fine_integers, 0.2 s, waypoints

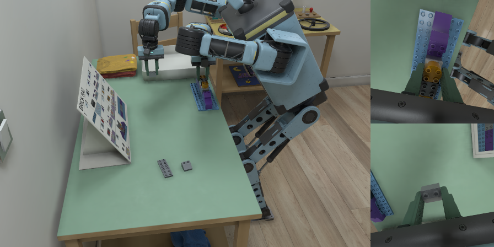R 540 -18 154, 0 0 -100, 100 3 0, 31. L 301 -60 87, 1 0 -100, -100 -2 -1, 30. Base. Camera 559 1457 893, -9 -81 -57, -99 12 -1
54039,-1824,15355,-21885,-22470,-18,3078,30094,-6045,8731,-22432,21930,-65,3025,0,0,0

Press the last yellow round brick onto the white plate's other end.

54095,-1844,15343,-22084,-22327,-37,6,30062,-5954,8531,-22448,21794,-101,21,22,-40,-6
